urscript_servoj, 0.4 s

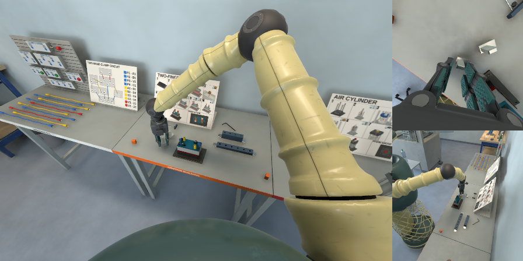R joints 115 3 44 95 119 48 66, 709 116 55, 0 0 -100, 8 -100 0, 28. Torso joints 704. Base. Head -6 45. Camera 131 -9 705, 70 -7 -71, -11 -99 0
servoj([2.0000, 0.0488, 0.7744, 1.6570, 2.0731, 0.8335, 1.1532])
rq_move(190)
set_torso([0.704])
set_base([0.000, 0.000, 0.0000])
set_head([-0.1055, 0.7901])

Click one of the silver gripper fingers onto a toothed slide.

servoj([1.9987, 0.0479, 0.7743, 1.6559, 2.0729, 0.8328, 1.1536])
rq_move(254)
